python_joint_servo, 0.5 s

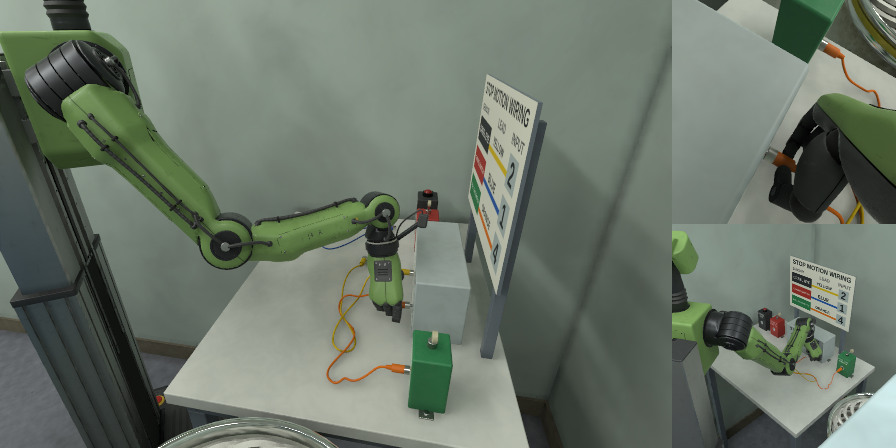R joints 29 19 71 -99 116, 565 -361 897, 34 25 -91, -46 -80 -39, 2, tips 18 34 106, 19 57 108, 7 45 63, -10 44 56. Torso joints 809. Base. Camera 237 -893 1406, 30 84 -45, 94 -35 -2
arm.servo_j([0.511, 0.326, 1.237, -1.728, 2.028])
arm.gripper.move(0.002)
arm.move_thumb(0.018, 0.034, 0.106)
arm.move_index(0.019, 0.057, 0.108)
arm.move_middle(0.007, 0.045, 0.063)
arm.move_ring(-0.010, 0.044, 0.056)
torso.move(0.809)
base.move(0.000, 0.000, 0.000)

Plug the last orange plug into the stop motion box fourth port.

arm.servo_j([0.526, 0.324, 1.209, -1.716, 2.025])
arm.gripper.move(0.000)
arm.move_thumb(0.018, 0.043, 0.101)
arm.move_index(0.020, 0.046, 0.102)
